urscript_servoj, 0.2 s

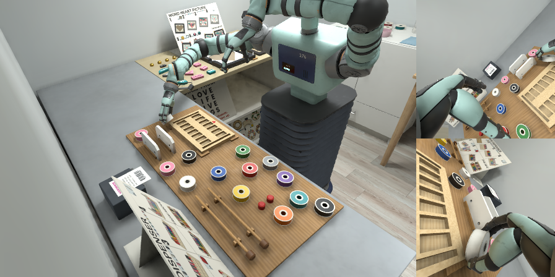R joints 57 67 -45 95 81 -48 15, 624 -251 67, 25 3 -97, 78 59 22, 50, tips 13 8 105, 20 70 105, 5 71 105. L joints 141 52 -89 105 126 -97 113, 467 19 344, 0 0 -100, -100 0 0, 81, tips 13 10 103, 20 -89 104, 5 -89 105. Torso joints 192. Base. Camera 1026 654 704, -44 -65 -62, -80 59 -6
servoj([0.9976, 1.1633, -0.7870, 1.6666, 1.4079, -0.8358, 0.2656]) # right
rq_move(96) # right
set_thumb([0.013, 0.008, 0.105]) # right
set_index([0.020, 0.070, 0.105]) # right
set_middle([0.005, 0.071, 0.105]) # right
servoj([2.4625, 0.9066, -1.5475, 1.8390, 2.1920, -1.7003, 1.9721]) # left
rq_move(0) # left
set_thumb([0.013, 0.010, 0.103]) # left
set_index([0.020, -0.089, 0.104]) # left
set_middle([0.005, -0.089, 0.105]) # left
set_torso([0.192])
set_base([0.000, 0.000, 0.0000])

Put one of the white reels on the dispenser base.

servoj([0.9872, 1.1730, -0.7715, 1.6838, 1.4486, -0.8458, 0.4088]) # right
rq_move(142) # right
set_thumb([0.014, 0.021, 0.104]) # right
set_index([0.020, 0.063, 0.105]) # right
set_middle([0.005, 0.065, 0.104]) # right
set_middle([0.006, -0.089, 0.105]) # left
set_base([0.000, 0.000, -0.0001])
